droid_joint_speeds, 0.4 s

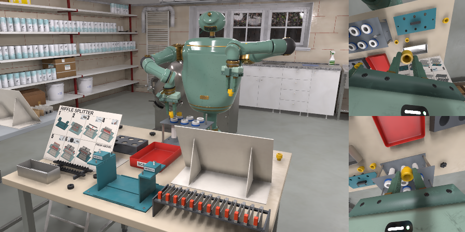R joints 83 17 -94 73 -120 105 25, 473 -85 230, -20 1 -98, -4 -100 0, 30. L joints 111 52 -104 117 134 -104 71, 391 225 373, 0 0 -100, 43 90 0, 30. Torso joints 509. Base. Camera 1938 571 663, -88 -38 -27, -40 92 1

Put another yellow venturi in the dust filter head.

[-0.03, 0.44, 0.05, 0.94, -0.07, -0.01, 0.51, 0.76, 0.00, 0.00, 0.00, 0.00, 0.00, 0.00, -0.01, 0.76, 0.000, 0.000, 0.000, 0.000]
